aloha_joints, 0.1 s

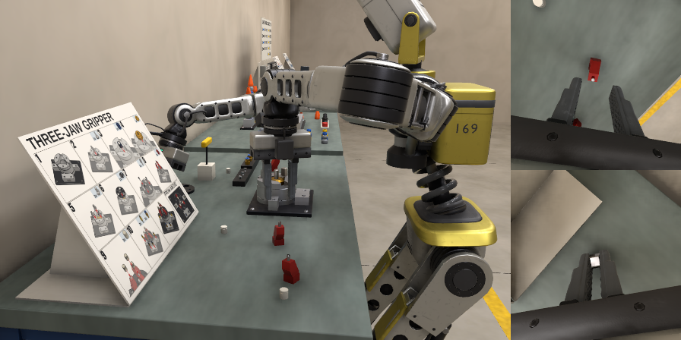R joints 83 -2 -87 33 -87 60 -21, 648 36 892, 28 37 -88, 80 -60 0, 11. L joints 119 67 -111 133 -78 87 -9, 315 237 970, 0 0 -100, -95 -30 0, 36. Torso joints 377. Base. Camera 242 1135 1257, 13 -96 -26, -99 -13 0
[2.082, 1.163, -1.940, 2.322, -1.354, 1.512, -0.149, 0.33, 1.453, -0.034, -1.510, 0.584, -1.522, 1.050, -0.364, 0.10, 0.377, 0.000, 0.000, 0.000]

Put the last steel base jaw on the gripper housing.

[2.082, 1.162, -1.940, 2.323, -1.354, 1.512, -0.147, 0.33, 1.463, -0.002, -1.513, 0.638, -1.526, 1.056, -0.337, 0.00, 0.377, 0.000, 0.000, 0.000]
